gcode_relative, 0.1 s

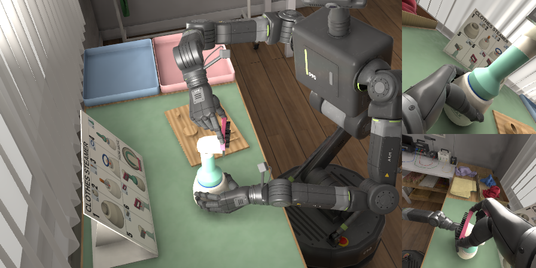R 537 62 303, -30 26 -92, 63 77 2, 56, tips 15 -1 125, 15 95 127, 6 45 62, -10 43 56, -22 41 51. L 583 37 60, 17 -95 -26, -98 -17 -1, 96, tips 16 18 120, 22 -100 126, 5 -101 127, -12 -103 122, -28 -98 106. Base. Camera 1044 879 1192, -34 -64 -68, -83 54 -9

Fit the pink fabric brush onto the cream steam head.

T1 G91 G1 X0.0 Y-0.3 Z-0.8 A0.0 B0.0 C0.0 S41.5
T2 G91 G1 X0.0 Y0.0 Z0.0 A0.0 B0.0 C0.0 S88.0
